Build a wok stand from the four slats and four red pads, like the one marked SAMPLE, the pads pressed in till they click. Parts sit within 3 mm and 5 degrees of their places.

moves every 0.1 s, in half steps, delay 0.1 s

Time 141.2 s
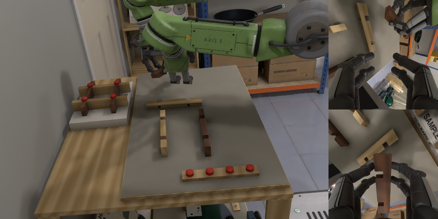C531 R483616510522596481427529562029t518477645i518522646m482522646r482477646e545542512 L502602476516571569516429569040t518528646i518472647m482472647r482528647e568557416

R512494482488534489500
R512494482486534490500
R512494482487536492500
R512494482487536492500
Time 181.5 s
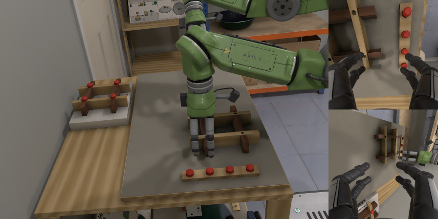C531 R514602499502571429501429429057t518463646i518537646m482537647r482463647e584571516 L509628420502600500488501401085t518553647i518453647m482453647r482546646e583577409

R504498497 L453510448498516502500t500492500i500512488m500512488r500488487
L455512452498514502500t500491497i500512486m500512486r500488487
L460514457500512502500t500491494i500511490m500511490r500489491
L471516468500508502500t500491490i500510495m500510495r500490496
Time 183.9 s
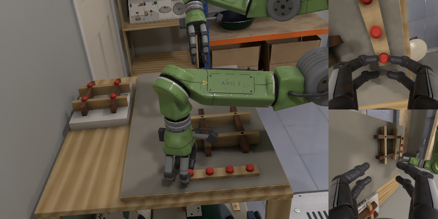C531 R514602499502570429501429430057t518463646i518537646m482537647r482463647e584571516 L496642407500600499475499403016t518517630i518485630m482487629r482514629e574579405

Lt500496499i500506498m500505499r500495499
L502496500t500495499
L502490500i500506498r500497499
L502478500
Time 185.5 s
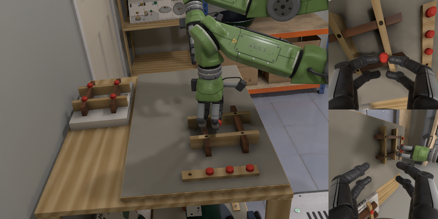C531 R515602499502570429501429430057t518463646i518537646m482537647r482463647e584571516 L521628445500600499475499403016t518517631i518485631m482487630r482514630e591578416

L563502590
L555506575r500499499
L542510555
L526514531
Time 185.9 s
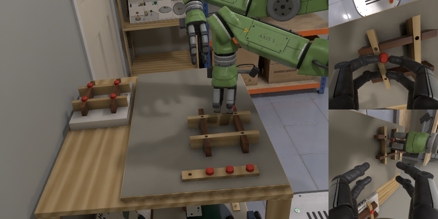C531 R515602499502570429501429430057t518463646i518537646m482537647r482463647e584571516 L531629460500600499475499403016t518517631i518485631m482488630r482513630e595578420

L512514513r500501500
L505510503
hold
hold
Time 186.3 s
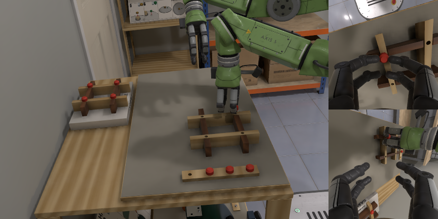C531 R514602499502570429501429430057t518463646i518537646m482537647r482463647e584572516 L533632463501600499475500403016t518516631i518485631m482488630r482514630e596579421

L502498498i500503499r500499500
hold
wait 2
L501500496
Lr500501500
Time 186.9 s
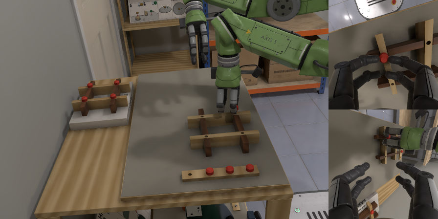C531 R515602499502570429501429430057t518463646i518537646m482537647r482463647e584572516 L533632463501600499475500403016t518516631i518485631m482488630r482513630e596579421

Lm500499500
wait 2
Lm500501500
L504500499t500498499i500504498r500499499
L504502497
L504504497r500499500
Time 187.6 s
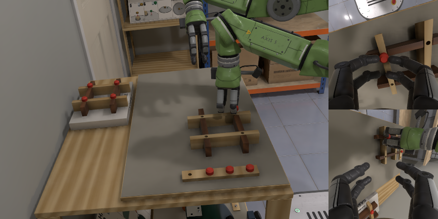C531 R515602499502570429501429430057t518463646i518537646m482537647r482463647e584571516 L533632463501600499475500403016t518516631i518485631m482488630r482513629e597579420

L504506497
L502508500
L502510498i500503499
L502508498m500499500r500501500
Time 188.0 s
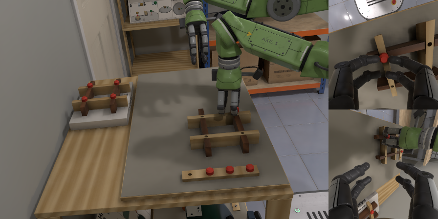C531 R515602499502570429501429430057t518463646i518537646m482537647r482463647e584572516 L533634463501600499475500403015t518516631i518485631m482489630r482513629e597580420

L502504498
Lt500499500i500502499r500501501
hold
Lt500498499i500503499
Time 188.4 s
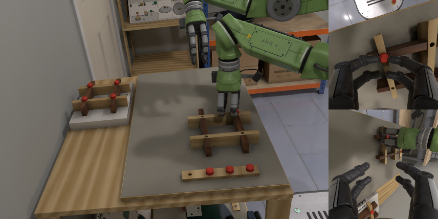C531 R515602499502570429501429430057t518463646i518537646m482537647r482463647e584571516 L533635463501600499475500403016t518517631i518485631m482488630r482513630e597580420

Lt500499499i500502499
Lt500499500i500501500
L504496499t500501500i500499500
Lt500502500i500498500m500498500r500501500
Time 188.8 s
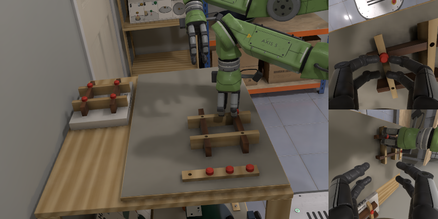C531 R515602499502570429501429430057t518463646i518537646m482537647r482463647e584572516 L533635463501600499475500403016t518517631i518485631m482488630r482514630e597580420

Lt500502500i500498500m500497500r500503500
Lt500503500i500497500m500496500r500504500
L502496498t500507500i500492500m500490501r500509500
L500490498t500506500r500508500
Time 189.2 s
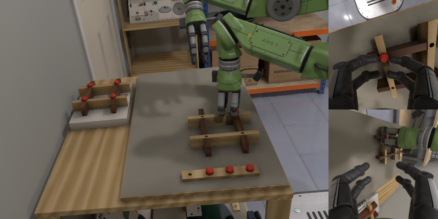C531 R515602499502570429501429430057t518463646i518537646m482537647r482463647e584571516 L534634463501600499475500403022t518520631i518482631m482484630r482517630e597580420

L500482498t500493499i500505499m500503500r500496500
L502480498i500506499m500505500r500495500
L502484498
L502492498t500496500i500505500m500505500r500495500
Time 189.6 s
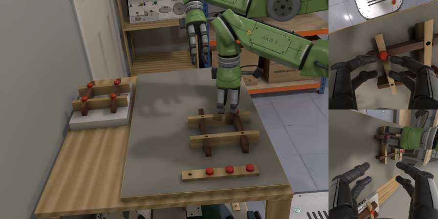C531 R514602499502570429501429430057t518463646i518537646m482537647r482463647e584571516 L533632463501600499475500403019t518517630i518482631m482482631r482518631e597579420

L502500498t500499500i500505500m500505500r500495500
L504512497t500499500i500505500m500505500r500495500
L504518499502502502500t500497500i500505500m500505500r500495500
L504520499i500505500m500505500r500495500
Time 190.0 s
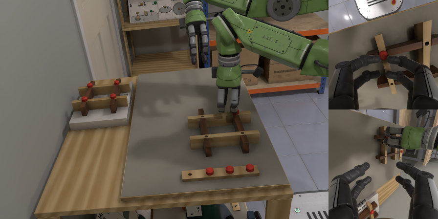C531 R515602499502570429501429430057t518463646i518537646m482537647r482463647e584572516 L534633462501600499475500403010t518513630i518488630m482488631r482512630e597580420

L502520498500500500500t500499500i500502500m500505500r500495500
L502520498t500501500i500501500m500505500r500495500
Lt500498500i500504499m500504498r500497498
Lt500497500i500505499m500504497r500496497
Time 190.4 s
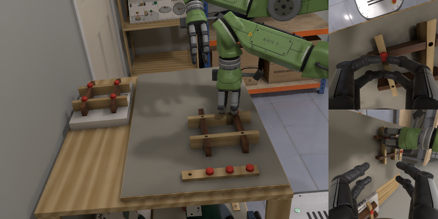C531 R515602499502571429501429430057t518463646i518537646m482537647r482463647e584572516 L533634463500600500474500403009t518513629i518488629m482493631r482507631e597580420

hold
L504514497
L503502495
L503488494
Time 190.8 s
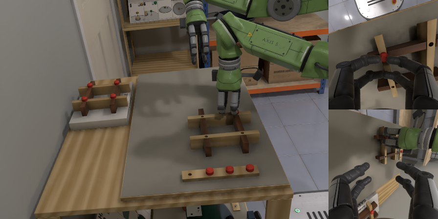C531 R515602499502571429501429430057t518463646i518537646m482537647r482463647e584572516 L533634463501600500474500403009t518513629i518488629m482494630r482506630e597580420

L496470482
L487456465m500502499r500498499
L475460439t500501501i500498501m500497500r500503500e492494483
L466476416t500505501i500492502m500493501r500507501
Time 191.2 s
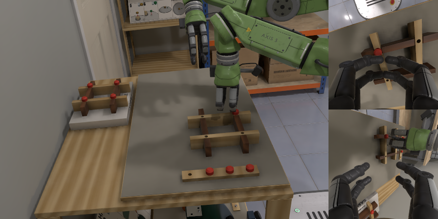C531 R514602499502570429501429430057t518463646i518537646m482537647r482463647e584571516 L531627456501600500474500403002t518511629i518493629m482493630r482507630e596578418

L458486401t500511502i500487502m500488501r500512501
L455494395t500511500i500487501m500487500r500513500
L453502395t500506500i500492500r500509500
L453508395t500502500i500496500m500495500
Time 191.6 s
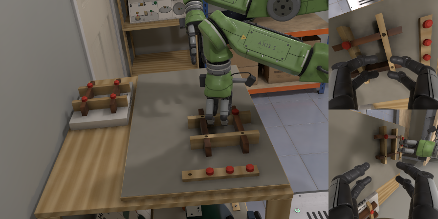C531 R514602499502570429501429430057t518463646i518537646m482537647r482463647e584571516 L521626435501600501475501403027t518522630i518479630m482480630r482520630e593578412

L455516395
L458520399
L462524410
L468524428
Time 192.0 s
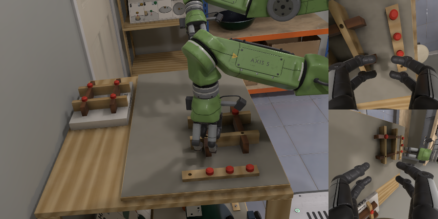C531 R515602499502570429501429430057t518463646i518537646m482537647r482463647e584571516 L513629416501600500474501403028t518522631i518478630m482479630r482521630e589579408

L481520452
L491514477
L499506492
hold
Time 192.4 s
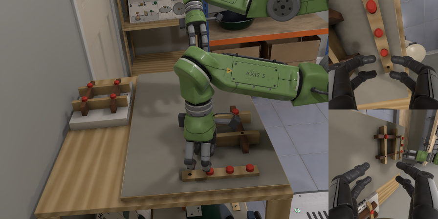C531 R514602499502571429501429429057t518463646i518537646m482537647r482463647e584571516 L509633408501600500475500403028t518522631i518478630m482479631r482522630e585580404

L502500500
hold
hold
L500510500
L500522500
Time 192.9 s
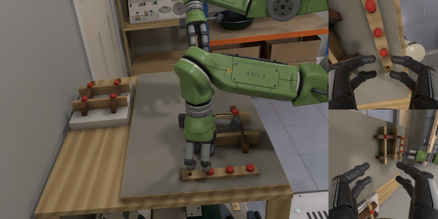C531 R514602499502571429501429430057t518463646i518537646m482537647r482463647e584571516 L509633408501600500475500403028t518522631i518478630m482479631r482522630e585581404

L500534500500498500500
L500538500
Re500482500 L500530500e498510500
L502518500t500496500i500503500m500503500r500497500e500514500
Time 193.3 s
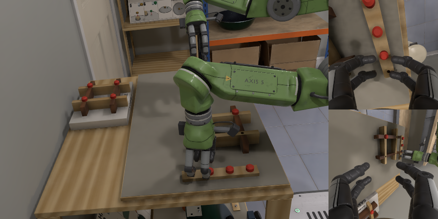C531 R514602499502571429501429429057t518463646i518537646m482537647r482463647e584570516 L508641408501600500475500403028t518522631i518478630m482479631r482522630e585583405

R502498500 L502508500t500494500i500505500m500505500r500495500
Lm500505500
Lt500497500i500505500m500505500r500495500
Lt500501500
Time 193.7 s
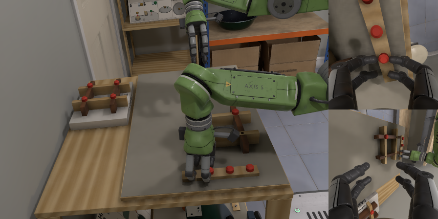C531 R514602499502571429501429430057t518463646i518537646m482537647r482463647e585569516 L508642408501600500475500403019t518517631i518482630m482483631r482517630e585584405

Lt500501499i500502499m500502499r500498499
Lt500498497i500505497m500504497r500496497
hold
Lt500495498i500505498m500505498r500495498
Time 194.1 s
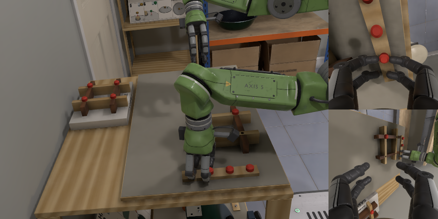C531 R514602499502571429501429430057t518463646i518537646m482537647r482463647e585569516 L508642408501600500475500403017t518517630i518485630m482487629r482513629e585584405

Lt500496499
L502494498i500505499
L502486498t500496499i500507498m500502500r500498500
L502470500
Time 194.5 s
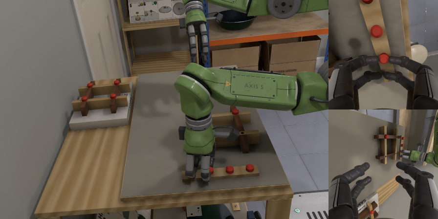C531 R514602499502571429501429430057t518463646i518537646m482537647r482463647e585569516 L508642408501600500475500403016t518516630i518485630m482491627r482509627e585584404

L503458506t500496499i500506498m500500501r500500501
L503450520500502500500t500497499i500504498m500498501r500502501
L503450538500506500500t500498500i500503499m500497502r500503502
L503462566500510500500
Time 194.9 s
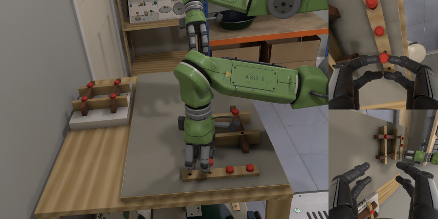C531 R514602499502571429501429430057t518463646i518537646m482537647r482463647e585569516 L508634409500600500475500403015t518516631i518485631m482491628r482509628e585582405

L504478588500512500500i500502499m500498501r500502501
L502490605500514498500t500498499m500498501r500502501
L499496611500516500500
L501498613502516500500t500499499i500502499
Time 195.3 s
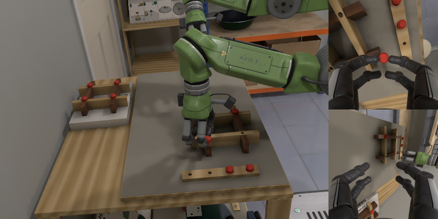C531 R514602499502571429501429429057t518463646i518537646m482537647r482463647e585569516 L508629429501600499466499406016t518516631i518484631m482488630r482512630e582578414

L505498612502516500500
L503500609502514500500
L499502599502514500500m500499500r500501500
L501506579502512502500
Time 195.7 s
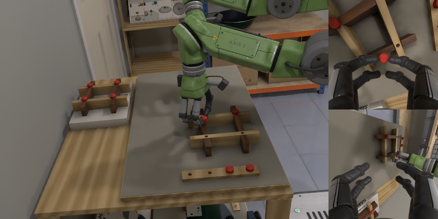C531 R514602499502571429501429429057t518463646i518537646m482537647r482463647e585569516 L509629450501600499456499410017t518517631i518484631m482488630r482513630e579575421

L503510554502508502500
L504512526t500498499i500503499m500501500r500499500
L503508506t500497499i500504498m500502499r500498499
L504506497
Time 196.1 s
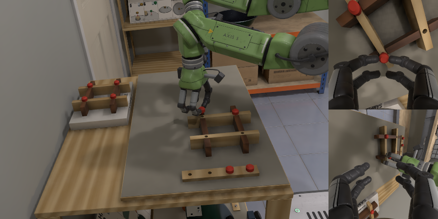C531 R514602499502570429501429430057t518463646i518537646m482537647r482463647e585569516 L508631463501600499451500413017t518517631i518484631m482487630r482513630e577574427

hold
Lt500498499
Li500503499
Lm500499500r500501500
Lm500499501r500501501
